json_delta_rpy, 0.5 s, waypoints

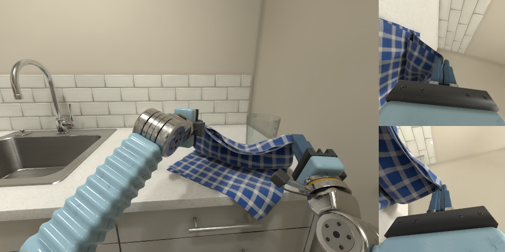R 292 459 1042, 21 91 37, -8 -36 93, 3. L 48 576 1057, 43 88 -20, 9 18 98, 6. Camera -21 95 1200, 9 95 -29, 100 -9 0

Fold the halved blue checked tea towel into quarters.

{"right": {"position": {"x": -13.2, "y": -47.4, "z": -59.5}, "rotation": {"roll": -2.7, "pitch": 0.8, "yaw": 4.0}, "grip": 0.02}, "left": {"position": {"x": -30.6, "y": -91.8, "z": -49.2}, "rotation": {"roll": -1.6, "pitch": 0.9, "yaw": 6.5}, "grip": 0.03}}
